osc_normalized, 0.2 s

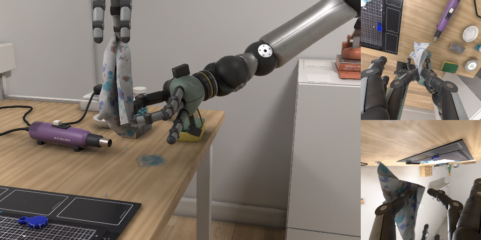R 352 319 123, -5 97 -22, -100 -5 -1, 28, tips 0 -24 145, 23 103 129, 0 22 146, -23 102 130. L 392 322 278, 0 0 -100, 82 -58 0, 0, tips 0 9 145, 23 -77 145, 0 -6 148, -23 -78 145. Camera -371 639 366, 82 -48 -31, -50 -86 -1

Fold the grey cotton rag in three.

[-0.015, 0.015, 0.000, 0.000, 0.000, 0.000, 0.56, 0.000, 0.000, 0.000, 0.000, 0.000, 0.000, 0.000, 0.000, 0.000, 0.000, 0.000, 0.000, 0.000, 0.000, 0.000, 0.000, 0.000, 0.000, 1.00, 0.000, 0.000, 0.000, 0.000, 0.000, 0.000, 0.000, 0.000, 0.000, 0.000, 0.000, 0.000]
